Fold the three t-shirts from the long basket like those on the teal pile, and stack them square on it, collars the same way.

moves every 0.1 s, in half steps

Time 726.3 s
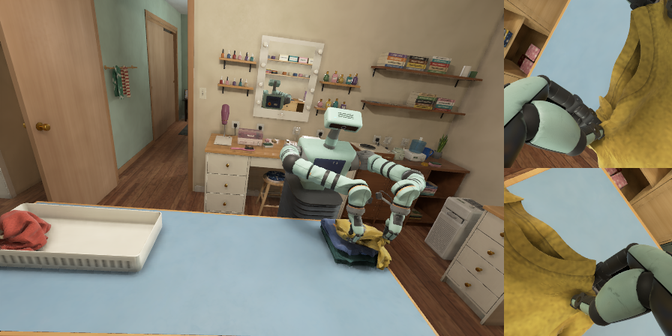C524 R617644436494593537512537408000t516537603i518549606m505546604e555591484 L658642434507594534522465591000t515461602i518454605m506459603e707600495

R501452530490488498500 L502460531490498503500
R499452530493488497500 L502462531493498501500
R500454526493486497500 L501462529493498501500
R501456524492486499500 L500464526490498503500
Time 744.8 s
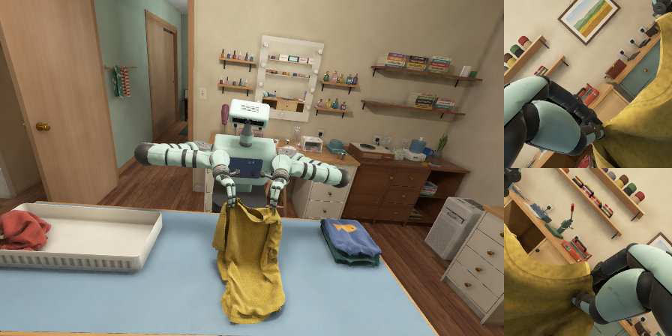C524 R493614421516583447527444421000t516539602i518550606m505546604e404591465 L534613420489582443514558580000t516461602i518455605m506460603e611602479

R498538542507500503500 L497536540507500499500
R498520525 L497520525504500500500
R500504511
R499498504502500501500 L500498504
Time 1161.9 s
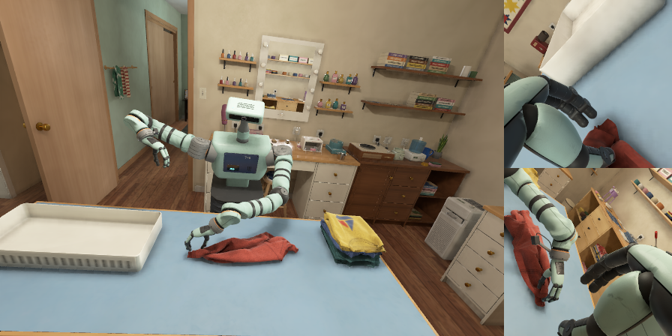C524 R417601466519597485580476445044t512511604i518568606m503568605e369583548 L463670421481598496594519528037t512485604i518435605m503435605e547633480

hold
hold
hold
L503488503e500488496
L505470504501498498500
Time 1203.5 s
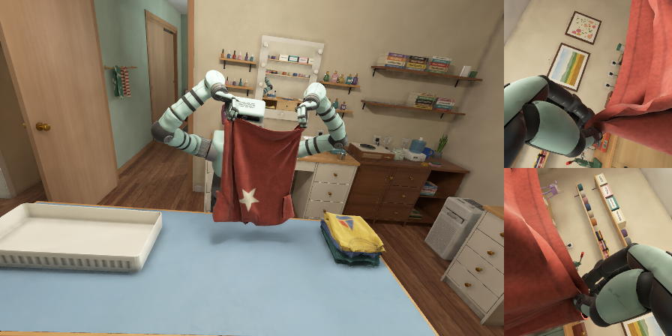C524 R483546453503581441567455442000t514539601i518549604m503546603e415570480 L556543454503580441559546566000t512461602i517453605m504455603e614568519

hold
hold
hold
hold
hold
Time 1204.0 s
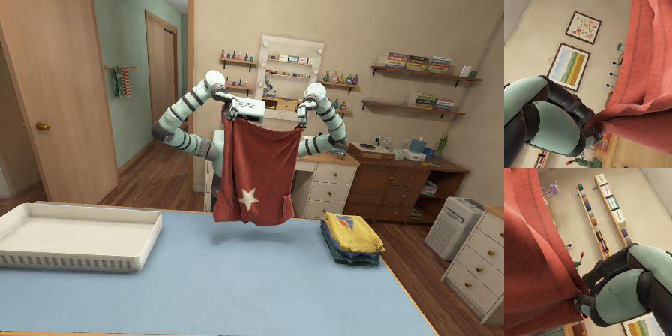C524 R483546453503581441567455442000t514539601i518549604m503546603e415570480 L556543454503580441559546566000t512461602i517453605m504455603e614568519

hold
hold
hold
hold
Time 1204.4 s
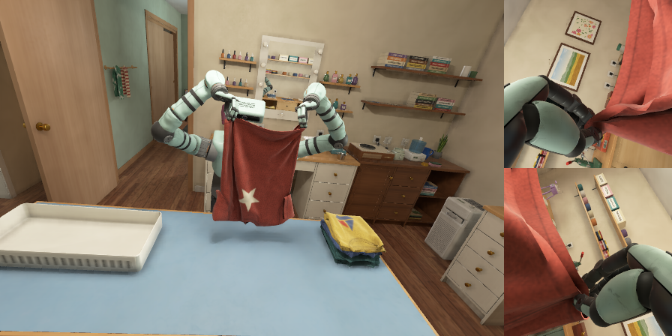C524 R483546453503581441567455442000t514539601i518549604m503546603e415570480 L556543454503580441559546566000t512461602i517453605m504455603e614568519

hold
hold
hold
hold
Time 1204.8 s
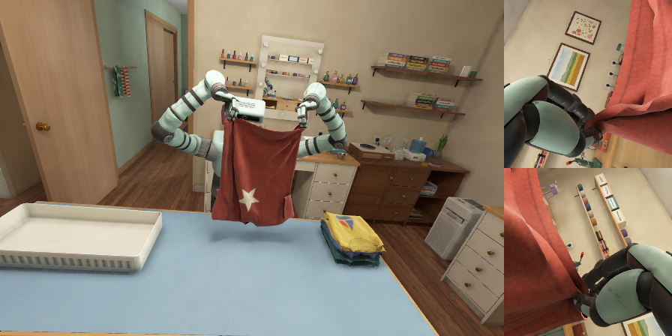C524 R483546453503581441567455442000t514539601i518549604m503546603e415570480 L556543454503580441559546566000t512461602i517453605m504455603e614568519

hold
hold
R498496506e506508496 L495496507e492510488
R487498521503504497500 L489498522503500499500
R478500534509508495500 L482498538504500500500
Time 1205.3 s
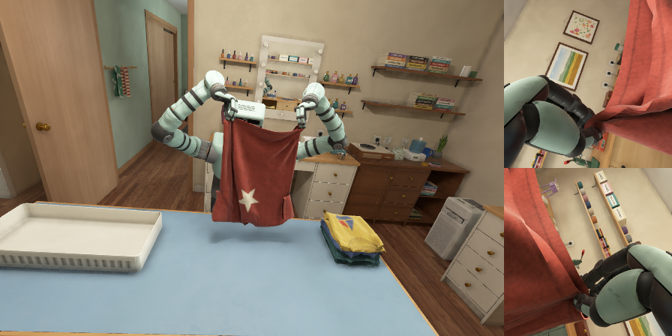C524 R482546456503582443566455439000t514539601i518549604m503546603e415570481 L555544457503581442560545566000t512461602i517453605m504455603e613569518

R473494545509510495500 L475494550504500501500
R473496550509510495500 L476498553504500501500
R474498548509510493500 L478498549504500500500
R476500544511510494500 L478500543504500500500
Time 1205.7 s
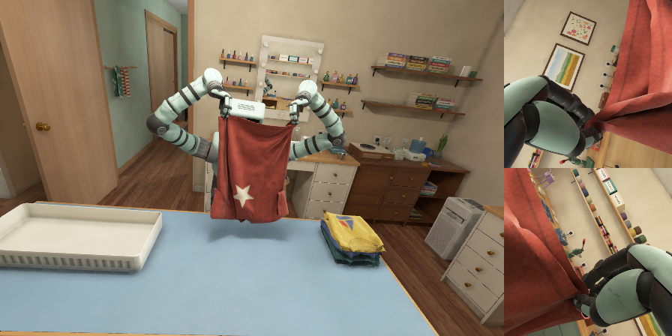C524 R477546466503585448558456431000t514539601i518549604m503546603e408565488 L550544468503583444559544568000t512461602i517453605m504455603e613566521

R475500540510510496500 L479502541506500500500
R476500542510508496500 L480500544506500500500
R482502549512508496500 L487500549506500500500
R489502554512508496500 L491504555506500500500
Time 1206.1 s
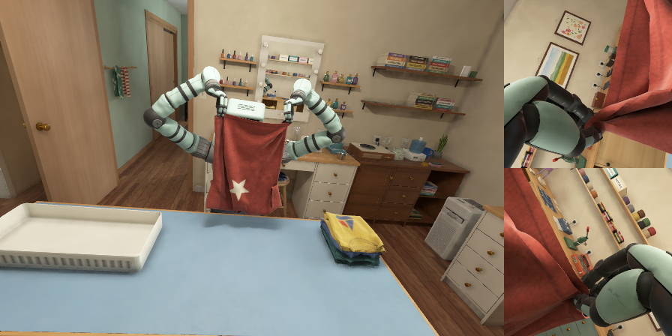C524 R472548476502589455552461424000t514539601i518549604m503546603e402560496 L546545478503585448559541570000t512461602i517453605m504455603e612563524

R494502553512508498500e494480526 L495504554506500500500
R496502552513508499500 L496504552506502500500
R497504550514508497500 L496504552506502500500
R496504548512508498500 L496504548506500500500
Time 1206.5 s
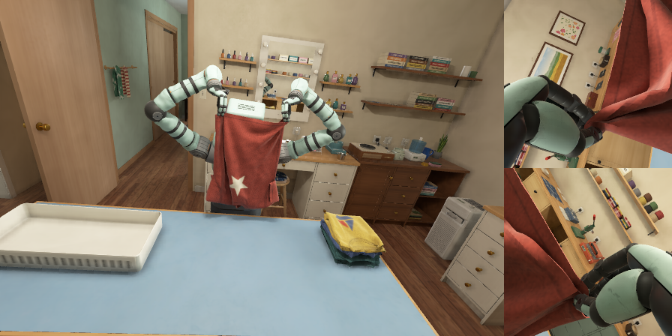C524 R472549488501593464546467418000t514539601i518549604m503546603e400555503 L545547489502587451559538571000t512461602i517453605m504455603e613561529

R496500531507504499500 L496500531
R497498512
L497498501
hold
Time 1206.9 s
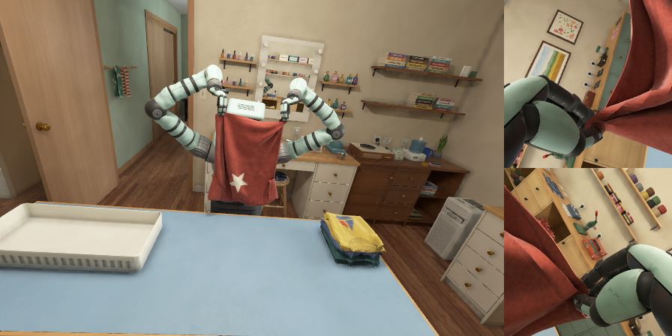C524 R472549490501594466545469417000t514539601i518549604m503546603e400554506 L545547491502588452559537572000t512461602i517453605m504455603e613561530

R499496502
hold
hold
hold
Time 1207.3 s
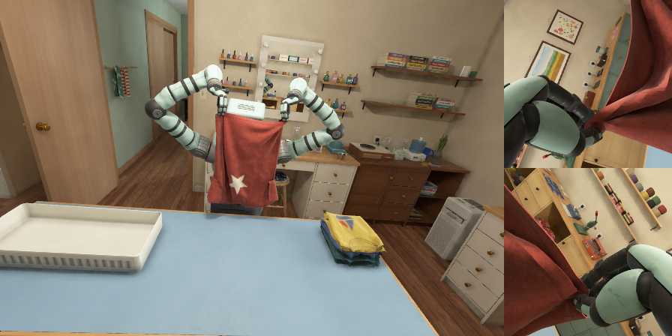C524 R472549491501594466545469417000t514539601i518549604m503546603e400553506 L545547492502588452559537572000t512461602i517453605m504455603e613561530

hold
hold
hold
hold
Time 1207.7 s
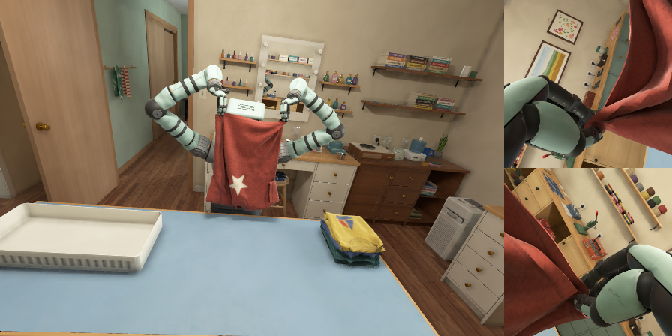C524 R472549490501594466545469417000t514539601i518549604m503546603e400553506 L545547491502588453559537572000t512461602i517453605m504455603e613561530

hold
hold
hold
hold
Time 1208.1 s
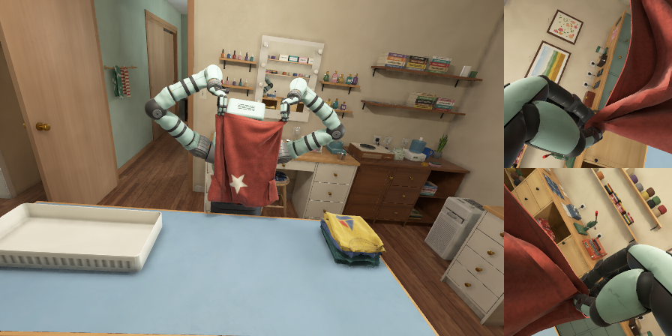C524 R472549491501594466545469417000t514539601i518549604m503546603e400553506 L545547492502588452559537572000t512461602i517453605m504455603e613561530

hold
hold
hold
hold
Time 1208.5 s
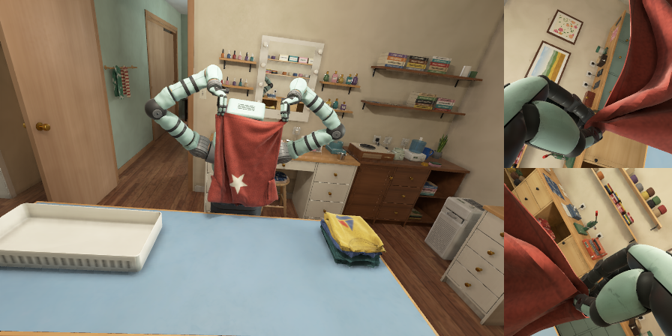C524 R472549491501594466545469417000t514539601i518549604m503546603e400553506 L545547492502588452559537572000t512461602i517453605m504455603e613561530

hold
hold
hold
hold
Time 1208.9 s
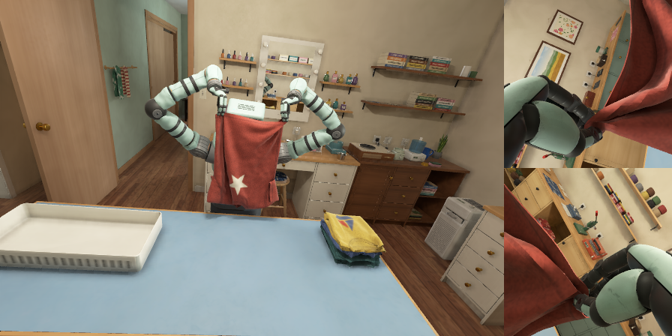C524 R472549491501594466545469417000t514539601i518549604m503546603e400553506 L545547492502588452559537572000t512461602i517453605m504455603e613561530

hold
hold
hold
hold
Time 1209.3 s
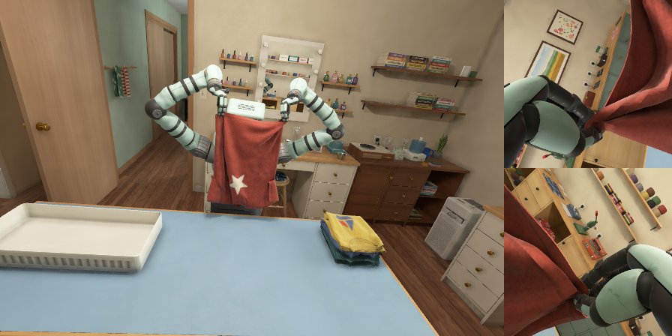C524 R472549491501594466545469417000t514539601i518549604m503546603e400553506 L545547492502588452559537572000t512461602i517453605m504455603e613561530

hold
hold
hold
hold
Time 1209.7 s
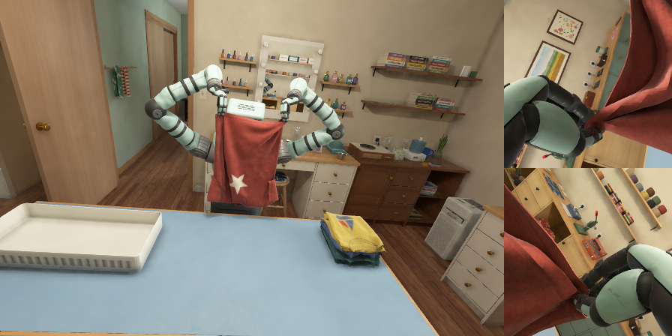C524 R472549491501594466545469417000t514539601i518549604m503546603e400553506 L545547492502588452559537572000t512461602i517453605m504455603e613561530

hold
hold
hold
hold
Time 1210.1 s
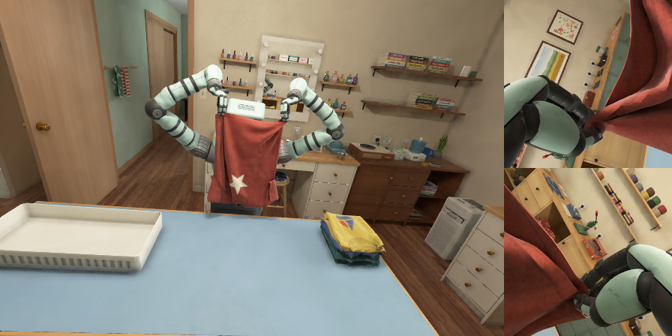C524 R472549491501594466545469417000t514539601i518549604m503546603e400553506 L545547492502588452559537572000t512461602i517453605m504455603e613561530

hold
hold
hold
hold
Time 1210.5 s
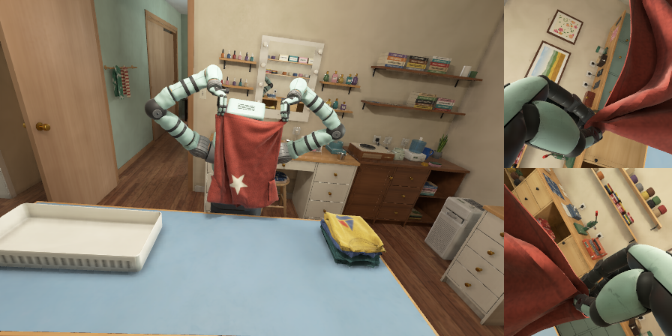C524 R472549491501594466545469417000t514539601i518549604m503546603e400553506 L545547492502588452559537572000t512461602i517453605m504455603e613561530

hold
hold
hold
hold
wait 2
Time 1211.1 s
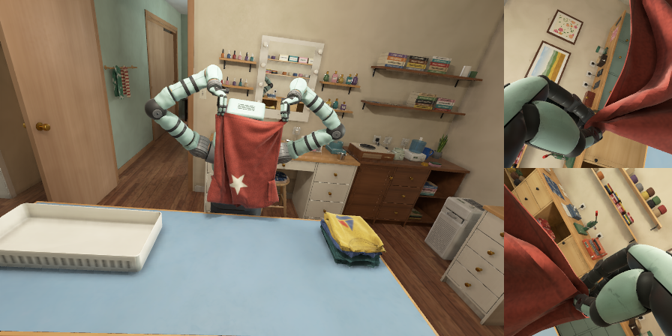C524 R472549491501594466545469417000t514539601i518549604m503546603e400553506 L545547492502588452559537572000t512461602i517453605m504455603e613561530

R499518504504500501500 L500518504504500501500
R499538504508500501500 L500538504508500501500
R497544501509500499500 L501544503509500499500
R497544501508500501500 L501544503509500499500
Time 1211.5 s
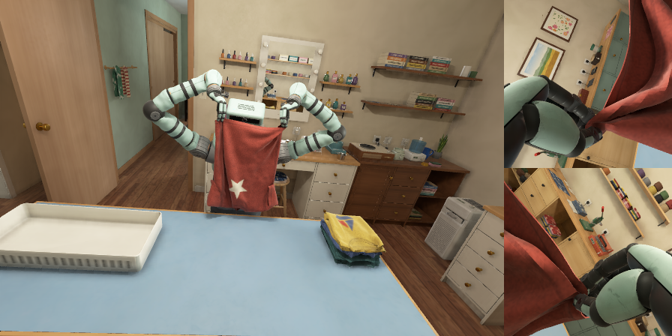C524 R471556491501595470545473415000t514539601i518549604m503546603e397556505 L545555492502590456559534573000t512461602i517453605m504455603e616564532

R497546503510500502500 L501544503510500502500
R497544501511500500500e490522487 L502542501510500502500
R499536482506500500500 L503536482506500500500
R500530461504500501500 L503530460504500500500
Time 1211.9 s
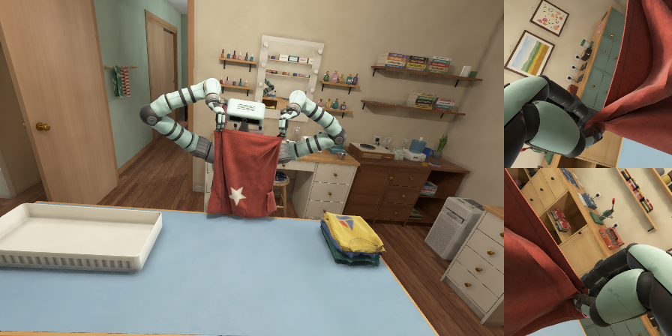C524 R471566489500597476546478414000t514539601i518549604m503546603e395561503 L546565490501593462559530575000t512461602i517453605m504455604e619568533

R504526452 L503528454
R505526450503500499500 L503528454502500501500
R504526452503500499500 L503526454502500501500
R505526455502500501500 L503526454503500499500
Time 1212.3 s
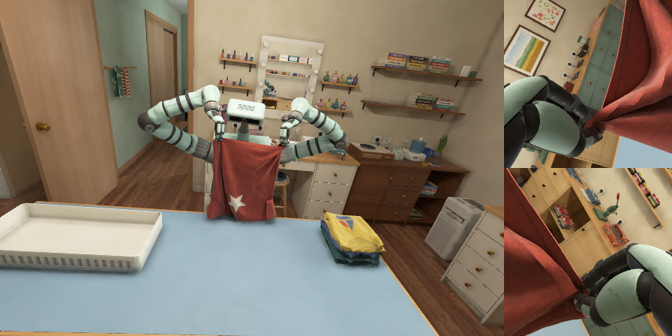C524 R472573478500598478546481413000t514539601i518549604m503546603e395567497 L547572479501594465559528576000t512461602i517453605m504455604e620571530

R505532457502500501500 L503532456502500501500
R504538458e501538470 L503538460502500501500
R503540460 L503540460
R502540462 L504538458500500500500
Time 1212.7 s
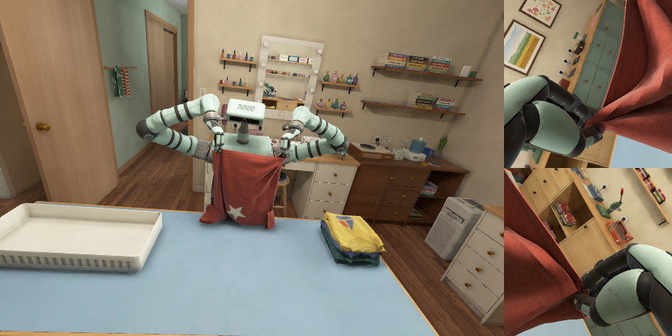C524 R473581468500598480546482413000t514539601i518549604m503546603e395574491 L547581469501594467559527576000t512461602i517453605m504455604e621575526

R502540462500500500500 L503538460
R503540460 L505540461502500501500
R503540460 L505540461
R503540460500500500500 L503540460
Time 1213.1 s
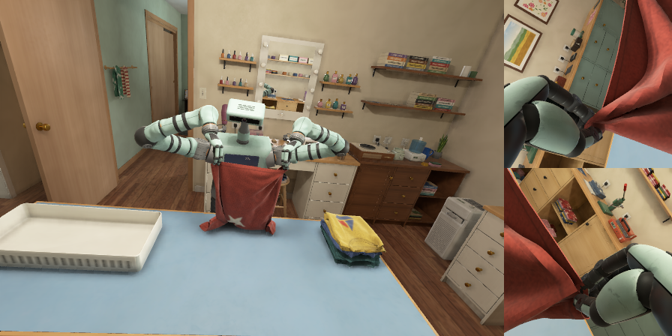C524 R474591458500598480546482413000t514539601i518549604m503546603e395582487 L548590459501595468559526577000t512461602i517453605m504455604e621579523

R503540460 L500540461500500500500
R503540460500502500500e506544479 L502540462502500501500
R502540462 L503540460e497516480
R503540460500500500500e507544481 L504540458
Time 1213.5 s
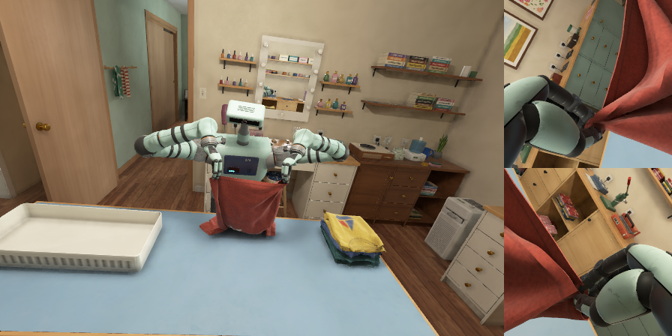C524 R475601448500598481545483412000t514539601i518549604m503546603e396590483 L549601449500595469559525577000t512461602i517453605m504455604e621584519

R502536462500500500500 L503536465501500498500
R502546462 L502544462503500499500
R502540458500500500500 L503538456
R502540458 L504540458
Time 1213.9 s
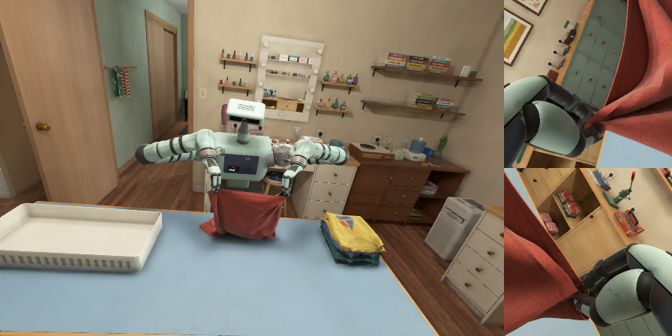C524 R475611439499598482545484412000t514539601i518549604m503546603e397599480 L550610440501596471559523577000t512461602i517453605m504455604e620589514

R503540460500500500500 L505540461500500500500
R502538462 L505540461502498501500
R505538461 L503540460
R503540460 L503540460500500500500
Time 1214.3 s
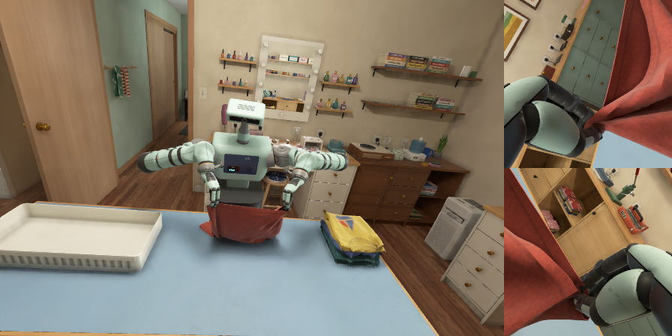C524 R476620429499598483546485412000t514539601i518549604m503546603e400607477 L551620431500596472558522578000t512461602i517453605m504455604e618594508

R503542460 L503540460e488522476
R504542458 L504540458
R502542458 L504540458
R504540458 L503542460
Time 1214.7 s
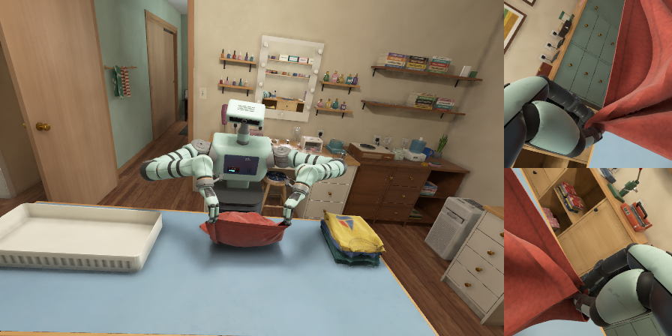C524 R477631419499599483546485412000t514539601i518549604m503546603e403614475 L552630421500596472558522578000t512461602i517453605m504455604e616599503

R503542460 L501542460
R501542460496500499500 L502540458
R502540458 L504542458
R502540458 L504540458
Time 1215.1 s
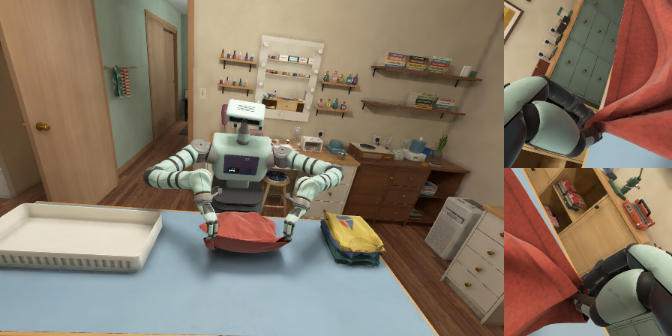C524 R478641409500598482546484412000t514539601i518549604m503546603e407621474 L553640411500596472559522578000t512461602i517453605m504455604e612606498

R504540458 L504540458
R504540458496500500500 L503540460
R504540458 L503542460
R504540458 L501542460
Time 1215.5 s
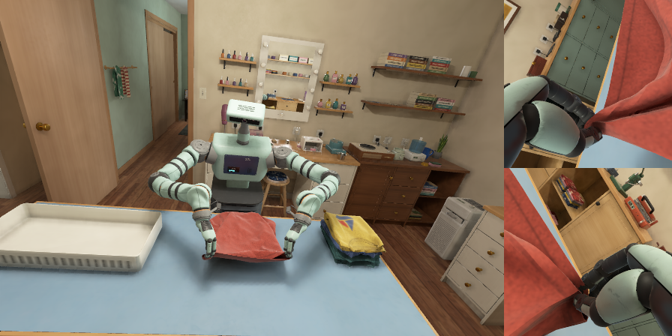C524 R478651399499598481546483413000t514539601i518549604m503546603e412626472 L553650401500596472558522578000t512461602i517453605m504455604e607613493

R504540458 L502540458
R504540458 L502540458
R504540458496500499500 L502540458
R504540458 L504538458
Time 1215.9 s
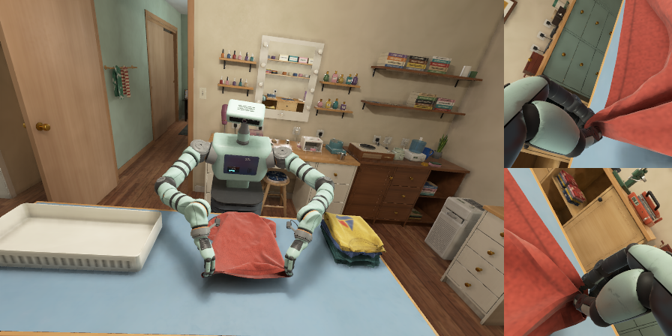C524 R479661389500598480546483413000t514539601i518549604m503546603e420630471 L554660391500596472559522578000t512461602i517453605m504455604e599619488

R504536463496500499500 L502536462496500499500
R503532467494500500500 L503532467
R502530468494502500500 L504530469494500500500
R503526471494502500500 L500528472
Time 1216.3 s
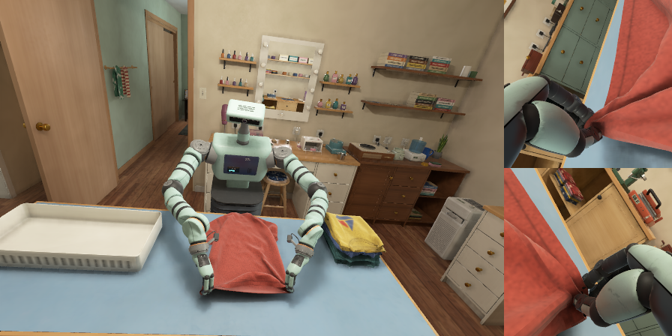C524 R480670380500597478546480413000t514539601i518549604m503546603e428632469 L555669382500596470559524577000t513461602i517453605m504455604e591625484

R502514484e538496498 L500516485496498499500
L499502497
R500494504
hold
